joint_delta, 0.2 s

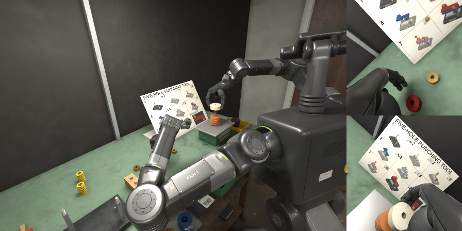R joints 122 13 -86 100 84 -75 60, 445 95 203, -1 0 -100, 85 53 -1, 51, tips 15 12 124, 24 78 125, 6 79 125, -11 43 56, -22 41 51. L joints 141 106 -122 136 62 -81 49, 361 417 51, 0 0 -100, -96 -30 0, 59, tips 15 -10 124, 23 -84 126, 6 -83 126, -10 -40 66, -22 -39 60. Torso joints 205. Base. Camera -298 551 553, 87 -26 -42, -31 -95 -7

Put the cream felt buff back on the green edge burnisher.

R500500484508495514509485t501515499i499492499m500493499r500500500l501499501 L475507473499463537509501t500499500i500500500m500500500r500500500l500500500 T501 B500500500
